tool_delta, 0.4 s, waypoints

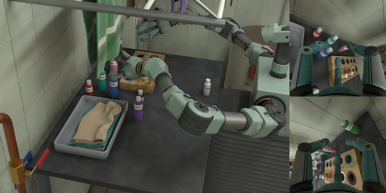R 5 892 1815, -92 35 -18, 35 94 7, 51, tips 0 -34 147, 29 16 147, -29 17 146. L -87 864 1436, -64 38 67, -13 -91 40, 53, tips 0 34 146, 30 -17 146, -30 -17 147. Base. Camera 1027, 2 57 82, 100 -3 0

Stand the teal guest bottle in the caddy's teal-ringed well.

R559479539508493498501t500500500i499500500m501499501 L498517567495502478501i500500500m500500500 B500500500
